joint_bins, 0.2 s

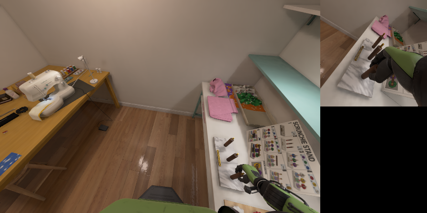R joints -51 67 108 -26 77, 282 -433 867, -1 1 -100, 97 -22 -1, 17, tips 15 31 123, 24 63 125, 6 63 125, -10 41 58. Torso joints 828. Base. Head 5 48. Camera 128 7 1582, 67 6 -74, 9 -100 0

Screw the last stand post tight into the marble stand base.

135 117 135 101 139 5 128 128 128 128 128 128 128 129 129 128 128 128 128 128 128 128 128 128
